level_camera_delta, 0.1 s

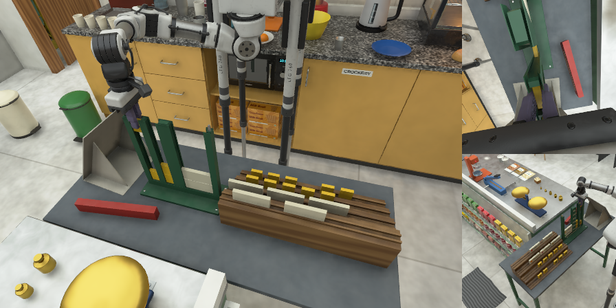R -304 507 647, 0 100 0, -32 0 -95, 11. Base. Camera 803, -4 71 70, 100 6 0

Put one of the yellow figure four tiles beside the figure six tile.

R501506499500500500489 B500500500
